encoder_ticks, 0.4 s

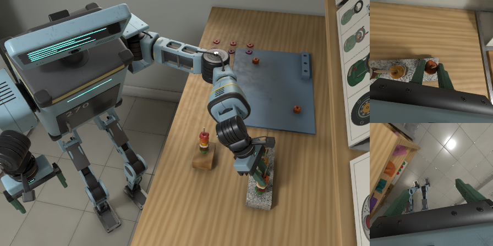R joints 3 133 39 113 127 -81 43, 431 -291 243, 0 0 -100, 0 -100 0, 110. L joints 119 29 -86 69 -122 78 65, 738 267 130, 52 23 -82, 41 -91 0, 29. Torso joints 383. Base. Camera 1048 -246 1055, -53 38 -76, 62 78 -4
2085,3557,2496,3330,3495,1125,2543,110,3407,2383,1065,2829,656,2939,2792,29,383,0,0,2048

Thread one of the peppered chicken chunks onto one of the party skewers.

2085,3557,2496,3330,3495,1125,2543,110,3405,2383,1064,2831,655,2937,2794,48,383,0,0,2048
